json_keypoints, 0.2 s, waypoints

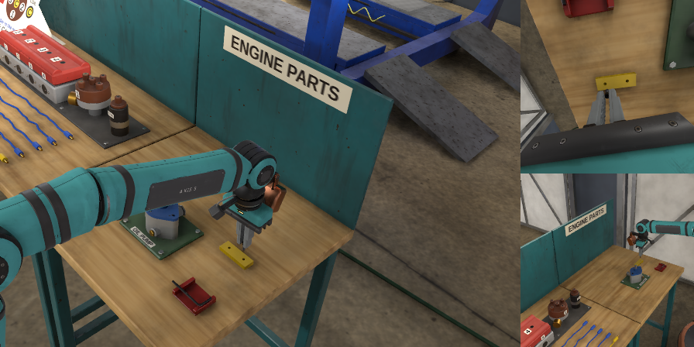R 666 222 73, 4 1 -100, -47 88 -1, 8. Camera 267 -564 930, 37 71 -60, 91 -39 11
{"arm": {"points": [661.2, 220.7, 193.3, 672.5, 209.4, 73.5, 659.0, 234.6, 73.3]}}

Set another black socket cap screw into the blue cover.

{"arm": {"points": [634.5, 226.2, 201.7, 663.3, 228.0, 84.7, 647.3, 239.9, 82.7]}}
